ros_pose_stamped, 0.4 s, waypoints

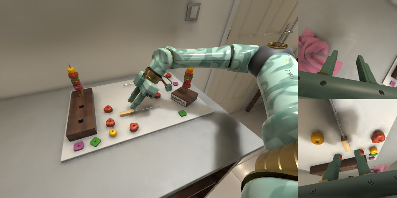R 540 -237 70, 19 59 -79, -95 31 0, 34. L 598 325 250, 43 3 -90, 8 -100 1, 44. Base. Head -37 39. Camera 189 -52 402, 62 -47 -62, -61 -80 0
right_pose: {position: {x: 0.5402, y: -0.2367, z: 0.0703}, orientation: {x: -0.555, y: 0.765, z: 0.191, w: 0.265}}
right_gripper: {position: 0.0336}
left_pose: {position: {x: 0.5983, y: 0.3251, z: 0.2502}, orientation: {x: -0.974, y: -0.042, z: -0.221, w: 0.006}}
left_gripper: {position: 0.0437}
base: {forward: 0.0000, left: 0.0000, turn_left: 0.000}
head: {pan: -0.651, tilt: 0.673}

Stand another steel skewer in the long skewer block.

right_pose: {position: {x: 0.5407, y: -0.2390, z: 0.0286}, orientation: {x: -0.551, y: 0.768, z: 0.190, w: 0.266}}
left_pose: {position: {x: 0.5981, y: 0.3252, z: 0.2504}, orientation: {x: -0.974, y: -0.042, z: -0.221, w: 0.006}}
